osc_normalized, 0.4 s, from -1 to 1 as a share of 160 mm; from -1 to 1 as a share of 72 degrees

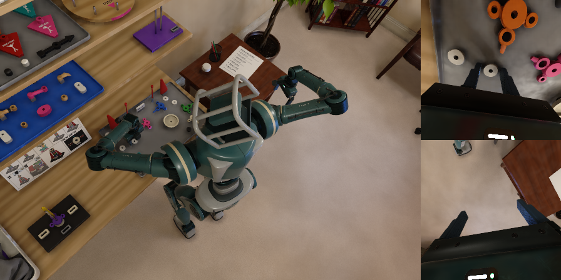R 169 -517 226, 0 0 -100, 99 -17 0, 110. L 411 249 21, 0 0 -100, 26 -96 0, 43. Base. Camera -331 508 1553, 31 -36 -88, -54 -83 15

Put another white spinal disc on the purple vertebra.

[0.000, 0.000, 0.000, 0.000, 0.000, 0.000, -1.00, -0.003, -0.001, -0.007, 0.000, 0.000, 0.000, 0.95, 0.000, 0.000, 0.000]
